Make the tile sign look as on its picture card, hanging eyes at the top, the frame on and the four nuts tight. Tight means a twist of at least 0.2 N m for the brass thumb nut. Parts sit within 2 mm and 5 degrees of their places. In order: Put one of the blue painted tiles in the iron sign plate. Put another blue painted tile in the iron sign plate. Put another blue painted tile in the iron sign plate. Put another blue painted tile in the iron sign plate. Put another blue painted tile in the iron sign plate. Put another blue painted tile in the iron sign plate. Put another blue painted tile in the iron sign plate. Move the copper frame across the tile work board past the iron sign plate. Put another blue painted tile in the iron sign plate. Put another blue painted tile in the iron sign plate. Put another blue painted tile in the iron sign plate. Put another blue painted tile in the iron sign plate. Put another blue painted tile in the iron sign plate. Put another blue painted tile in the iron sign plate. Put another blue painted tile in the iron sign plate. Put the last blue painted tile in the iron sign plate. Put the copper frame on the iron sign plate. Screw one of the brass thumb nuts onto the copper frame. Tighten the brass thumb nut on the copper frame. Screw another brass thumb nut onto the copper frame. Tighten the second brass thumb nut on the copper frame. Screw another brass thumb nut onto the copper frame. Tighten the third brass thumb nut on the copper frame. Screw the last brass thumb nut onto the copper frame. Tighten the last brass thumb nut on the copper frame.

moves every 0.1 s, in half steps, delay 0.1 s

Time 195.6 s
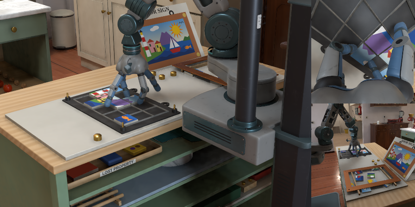C522 R475661665500600500437500577051t500464657i609500649m500535657r391500650e516539649

Rt500501500i501500500m500498500r499500500
Rt500500499i499500501m500501500r501500501
Rt500498500m500502500
Rt500495500i499500500m500505500r501500500
Rt500490500i504500497m500511500r496500497
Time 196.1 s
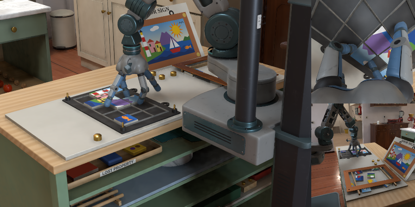C522 R475661665500600500437500577052t500464657i609500650m500535657r391500650e516539649

Rt500489501i509500493m500512501r490500493
Rt500489501i511500491m500512501r489500491
Rt500491501i510500492m500510501r490500492
R500496500i507500494r493500494
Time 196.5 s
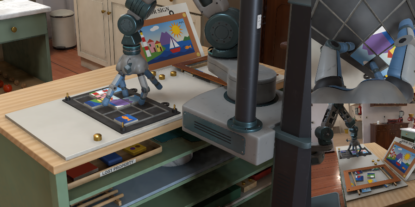C522 R475661665500600500437500577071t500455657i618500643m500545657r382500643e516539649

R503486499
R506472502500502500500t500502500m500496500
R511460509500506500500t500513498i497500502m500481496r501500501
R523458523500512500500t500505500i501500499m500496500r499500499e549486501
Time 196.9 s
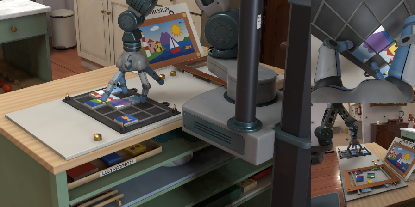C522 R476657665500600500437500578078t500451657i623500639m500548658r377500639e519537648

R541464536500520500500t500508499i499500501m500488498r501500500
R561478551500530500500t500497501i502500499m500506501r499500499
R577490566500540500500i502500499m500505501r499500499
R587500577498548499500
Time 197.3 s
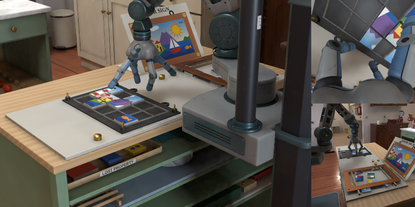C522 R486651674500600500452500588063t500457657i623500639m500540656r377500639e529534649

R595500585498552499500
R599500584500552500500
R599500584500552500500
R600500582501554498500
